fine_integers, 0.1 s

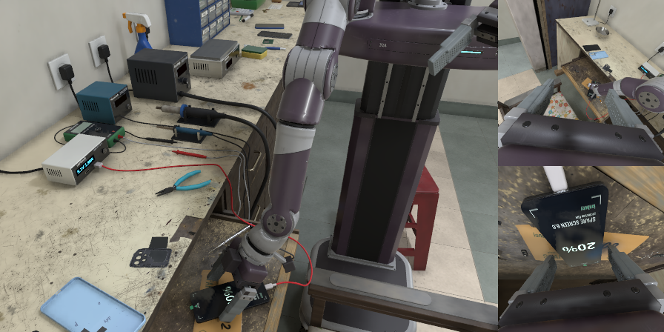R 538 -345 760, 32 -47 -82, 82 57 -1, 94. L 443 4 1241, 59 -59 -56, -67 -74 6, 94. Camera 988 -151 1437, -78 -23 -58, -27 96 -1
53850,-34529,76010,11989,22891,-3842,9360,44286,377,124115,23183,-8565,12023,9400

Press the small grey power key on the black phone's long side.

53628,-34146,78278,11978,22895,-3852,9360,44279,392,124124,23183,-8563,12022,9400
